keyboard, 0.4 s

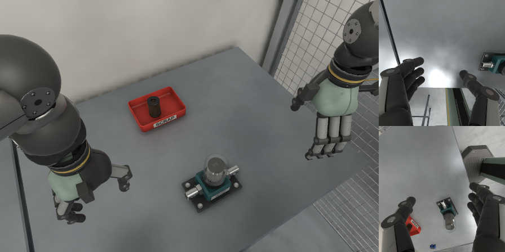R 264 421 312, 0 100 0, 15 0 -99, 110, tips 0 -65 145, 23 62 147, 0 63 147, -23 63 147. L -167 461 173, 0 100 0, 89 0 45, 73, tips 0 46 145, 23 -44 146, 0 -45 146, -23 -44 147. Base. Camera 625, 1 80 60, 100 -1 0

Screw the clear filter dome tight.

esc
